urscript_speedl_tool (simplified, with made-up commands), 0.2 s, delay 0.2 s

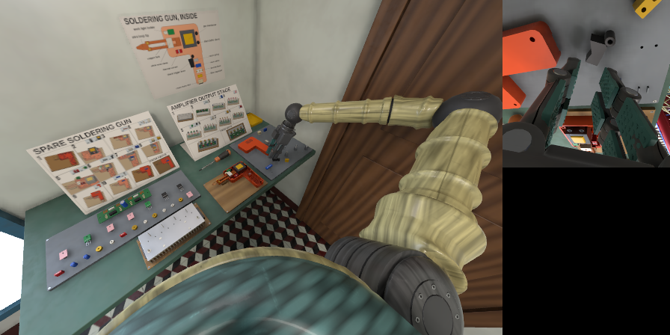R 110 590 654, -35 93 -9, 24 0 -97, 26. Base. Head -27 47. Camera 1454, 0 73 68, 100 0 0

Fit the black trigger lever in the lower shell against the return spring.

speedl(in_tool([0.011, -0.003, 0.023, 0.00, 0.00, 0.00]), a=5)
rq_move(197)
set_base([0.000, 0.000, 0.00])
set_head([0.00, 0.00])
